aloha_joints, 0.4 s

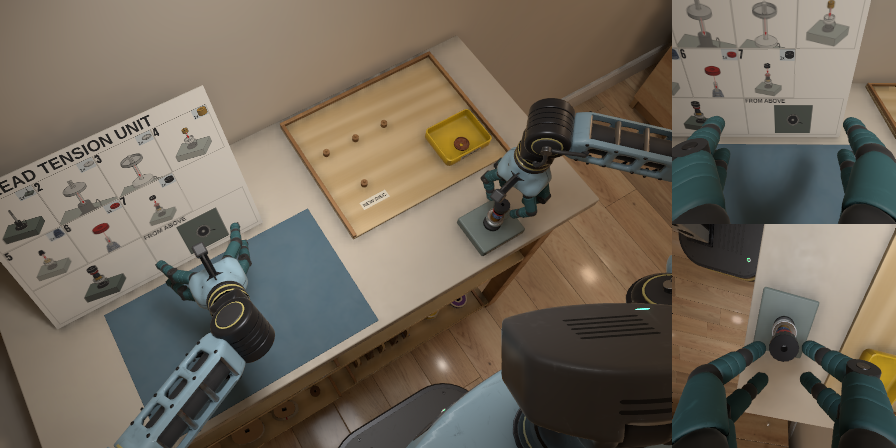R joints 54 79 -58 126 -97 91 -150, 377 -304 103, 0 0 -100, 96 27 0, 34, tips 19 -25 131, 19 25 131, -19 25 131, -19 -25 131. L joints 72 69 -87 132 -159 66 -10, 530 222 151, 82 0 -57, 0 -100 0, 112, tips 19 66 131, 19 -66 131, -19 -66 131, -19 66 131. Torso joints 623. Base. Camera 109 214 1062, 36 -21 -91, -50 -86 0
[1.252, 1.198, -1.513, 2.310, -2.773, 1.150, -0.181, 1.00, 0.019, 0.066, 0.131, 0.019, -0.066, 0.131, -0.019, -0.066, 0.131, -0.019, 0.066, 0.131, 0.949, 1.377, -1.004, 2.200, -1.688, 1.596, -2.625, 0.31, 0.019, -0.025, 0.131, 0.019, 0.025, 0.131, -0.019, 0.025, 0.131, -0.019, -0.025, 0.131, 0.623, 0.000, 0.000, 0.000]

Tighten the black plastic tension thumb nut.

[1.252, 1.198, -1.513, 2.310, -2.773, 1.150, -0.181, 1.00, 0.019, 0.066, 0.131, 0.019, -0.066, 0.131, -0.019, -0.066, 0.131, -0.019, 0.066, 0.131, 0.952, 1.362, -1.006, 2.188, -1.693, 1.602, -2.782, 0.31, 0.019, -0.025, 0.131, 0.019, 0.025, 0.131, -0.019, 0.025, 0.131, -0.019, -0.025, 0.131, 0.623, 0.000, 0.000, 0.000]
